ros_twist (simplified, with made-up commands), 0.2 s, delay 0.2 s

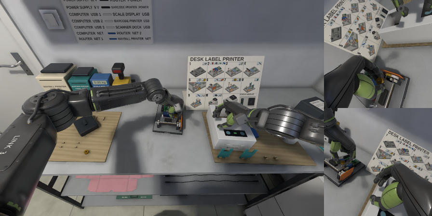R 462 -230 971, 23 26 -94, 96 8 26, 29, tips 15 25 125, 23 69 125, 6 69 125, -10 40 66, -22 39 59. L 547 -63 911, 1 -1 -100, -66 75 -2, 12, tips 16 -34 124, 24 -60 126, 6 -61 125, -10 -40 61, -21 -40 55. Base. Head 0 43. Camera 106 -2 1380, 72 0 -69, 0 -100 0

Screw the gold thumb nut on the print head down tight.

right_twist: {linear: {x: 0.000, y: 0.000, z: 0.000}, angular: {x: 0.00, y: 0.00, z: 0.00}}
right_gripper: {position: 0.029}
right_thumb: {thumb_x: 0.000, thumb_y: 0.000, thumb_z: 0.000}
right_index: {index_x: 0.000, index_y: 0.000, index_z: 0.000}
right_middle: {middle_x: 0.000, middle_y: 0.000, middle_z: 0.000}
right_ring: {ring_x: 0.000, ring_y: 0.000, ring_z: 0.000}
right_little: {little_x: 0.000, little_y: 0.000, little_z: 0.000}
left_twist: {linear: {x: 0.003, y: 0.001, z: -0.003}, angular: {x: -0.01, y: 0.00, z: -1.42}}
left_gripper: {position: 0.000}
left_thumb: {thumb_x: 0.000, thumb_y: 0.000, thumb_z: 0.000}
left_index: {index_x: 0.000, index_y: 0.000, index_z: 0.000}
left_middle: {middle_x: 0.000, middle_y: 0.000, middle_z: 0.000}
left_ring: {ring_x: 0.000, ring_y: -0.004, ring_z: -0.012}
left_little: {little_x: -0.002, little_y: -0.005, little_z: -0.009}
cmd_vel: {linear: {x: 0.000, y: 0.000}, angular: {z: 0.00}}
head: {pan: 0.00, tilt: 0.00}
